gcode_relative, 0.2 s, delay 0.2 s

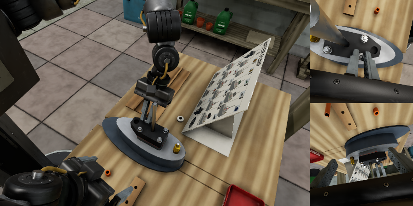R 469 -9 992, 17 56 -81, -96 29 0, 110. L 480 212 947, -8 -43 -90, -98 18 0, 13. Base. Camera 602 -128 1468, -18 61 -77, 94 34 5

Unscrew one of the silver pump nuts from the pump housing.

T2 G91 G1 X-0.4 Y0.9 Z0.0 A0.0 B0.1 C6.3 S0.1
